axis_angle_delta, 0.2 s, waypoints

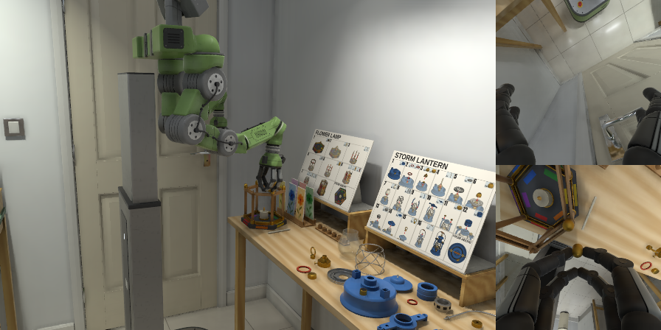R 397 -66 994, -15 -7 -99, 42 -91 1, 11, tips 18 -14 146, 18 13 145, -18 4 146, -18 -6 146. L 398 524 1095, 0 0 -100, -85 53 0, 126, tips 18 96 131, 18 -96 133, -18 -97 133, -18 96 132. Base. Camera -366 -1543 1431, 41 89 -20, 91 -41 2

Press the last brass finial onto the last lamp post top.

right position: -3.9 6.1 0.8; rotation: 0.00 0.02 1.00 16.8; gripper: 0.0; thumb: 0.0 1.1 -0.4; index: 0.0 -1.6 -0.7; middle: 0.0 -1.7 -0.9; ring: 0.0 1.6 -0.8
left position: 0.0 0.0 0.0; rotation: 0.93 -0.35 -0.12 0.2; gripper: 12.6; index: 0.0 -0.1 -0.1; middle: 0.0 0.0 0.0; ring: 0.0 0.0 0.0
base: 0.0 0.0 0.0
